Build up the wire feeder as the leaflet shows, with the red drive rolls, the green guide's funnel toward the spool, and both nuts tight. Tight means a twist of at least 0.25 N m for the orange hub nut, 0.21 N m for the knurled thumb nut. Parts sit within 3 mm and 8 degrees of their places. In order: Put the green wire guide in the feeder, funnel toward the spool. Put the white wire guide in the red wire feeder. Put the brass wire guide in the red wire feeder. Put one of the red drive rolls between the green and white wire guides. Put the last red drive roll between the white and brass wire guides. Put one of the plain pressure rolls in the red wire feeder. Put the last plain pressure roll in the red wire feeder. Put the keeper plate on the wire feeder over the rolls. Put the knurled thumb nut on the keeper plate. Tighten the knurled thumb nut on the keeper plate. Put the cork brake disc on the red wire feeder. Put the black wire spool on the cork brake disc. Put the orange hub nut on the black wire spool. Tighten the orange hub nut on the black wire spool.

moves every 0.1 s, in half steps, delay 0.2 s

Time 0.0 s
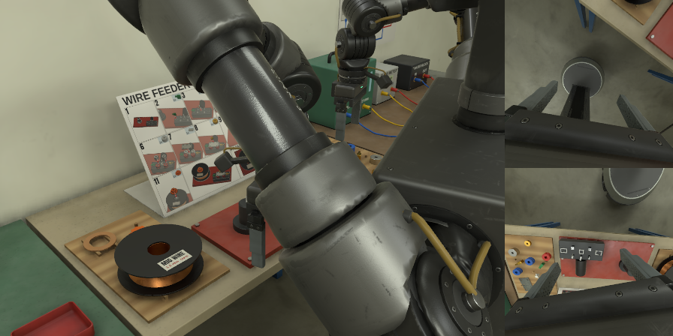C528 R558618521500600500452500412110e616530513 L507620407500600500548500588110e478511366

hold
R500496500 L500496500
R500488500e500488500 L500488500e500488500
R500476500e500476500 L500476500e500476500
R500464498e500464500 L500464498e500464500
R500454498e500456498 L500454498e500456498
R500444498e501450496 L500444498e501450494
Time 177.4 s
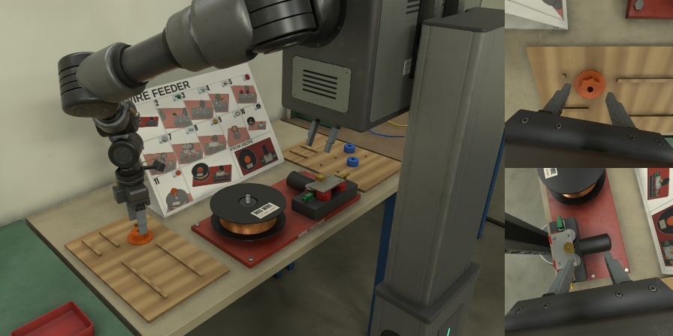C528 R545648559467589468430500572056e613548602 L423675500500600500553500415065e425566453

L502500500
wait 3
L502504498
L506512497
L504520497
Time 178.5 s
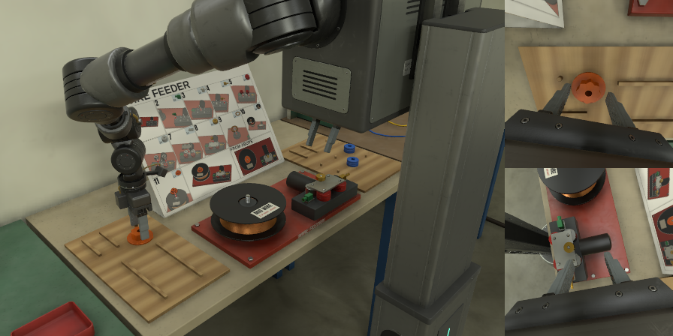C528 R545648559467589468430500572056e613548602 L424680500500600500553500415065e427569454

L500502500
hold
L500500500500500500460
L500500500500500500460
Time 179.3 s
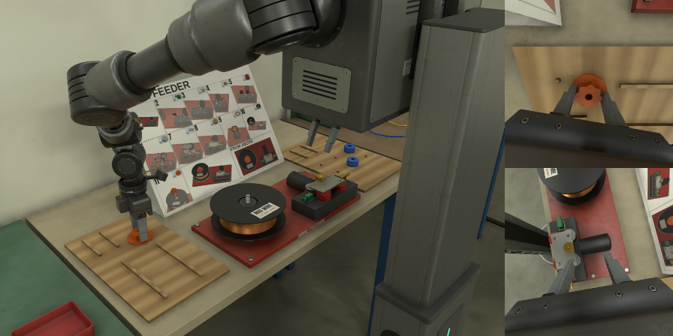C528 R545648559467589468430500572056e613548602 L424681500500600500553500415045e427570454

L500500500500500500490
L500500500500500500490
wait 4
L502492498
L502482498
L506464499
L512448500
L527430502e476454489
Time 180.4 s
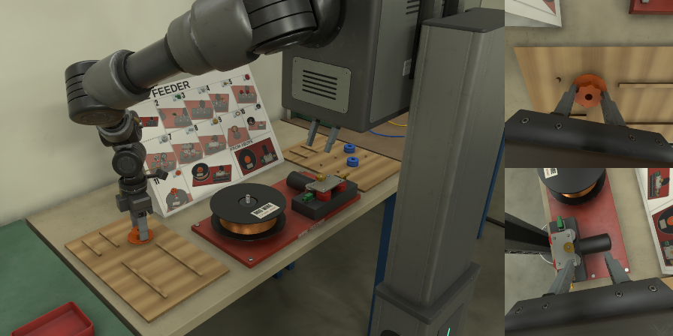C528 R545648559467589468430500572056e613548602 L424678500500600500553500415045e425568453

L539420505
L555418506
L570424511
L586440512
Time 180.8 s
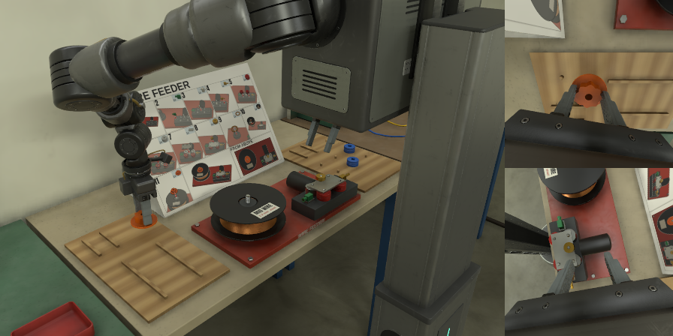C528 R545648559467589468430500572056e613548602 L432662501499600500553501415045e421559451

L603454514
L615474512e523502551
L621486516500498498500e533506564
L623498515e543502579
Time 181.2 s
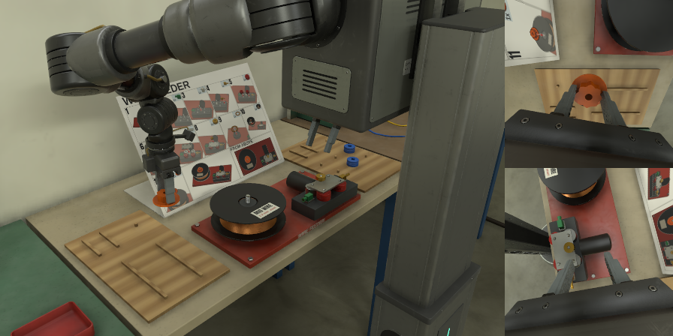C528 R545648559467589468430500572056e613548602 L449652503500600500553501415045e423556458

L622500518e552504584
L613500517e556500583
L605498516e560496581
L586498512500498500500e553498565
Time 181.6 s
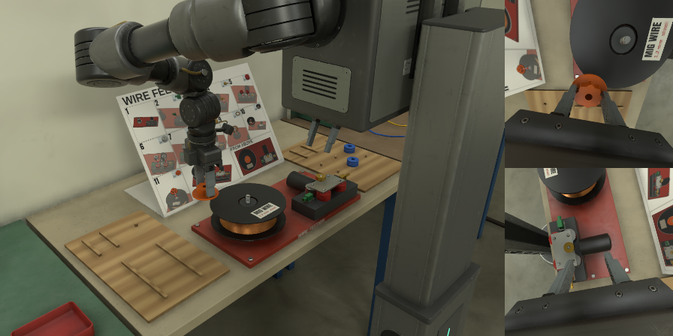C528 R545648559467589468430500572056e613548602 L473651507500600500554500416045e432557474

L570500509
L551502507
L537506505
L521512503
